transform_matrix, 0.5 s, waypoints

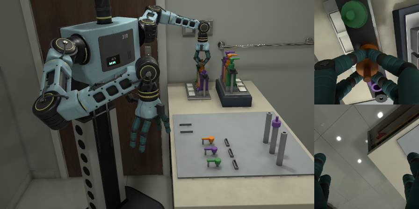R 471 -231 247, 0 0 -100, 0 100 0, 112, tips 19 -66 131, 19 66 131, -19 66 131, -19 -66 131. L 123 683 190, 0 0 -100, 94 35 0, 0, tips 19 7 128, 19 -7 129, -19 -12 130, -19 13 130. Base. Camera 979 -811 720, -58 70 -43, 78 62 -4
right matrix: -1.000 0.000 -0.002 0.471 0.000 1.000 -0.001 -0.231 0.002 -0.001 -1.000 0.247; gripper: 0.112; thumb: 0.019 -0.066 0.131; index: 0.019 0.066 0.131; middle: -0.019 0.066 0.131; ring: -0.019 -0.066 0.131
left matrix: -0.353 0.935 -0.003 0.123 0.935 0.353 0.004 0.683 0.004 -0.001 -1.000 0.190; gripper: 0.000; thumb: 0.019 0.007 0.128; index: 0.019 -0.007 0.129; middle: -0.019 -0.012 0.130; ring: -0.019 0.013 0.130
base: 0.000 0.000 0.000

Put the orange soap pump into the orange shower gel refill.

right matrix: -1.000 0.000 -0.002 0.470 0.000 1.000 0.000 -0.231 0.002 0.000 -1.000 0.247
left matrix: -0.353 0.936 -0.004 0.125 0.936 0.353 0.002 0.684 0.004 -0.003 -1.000 0.187; thumb: 0.019 0.003 0.126; index: 0.019 0.003 0.124; middle: -0.019 0.001 0.124; ring: -0.019 -0.001 0.124
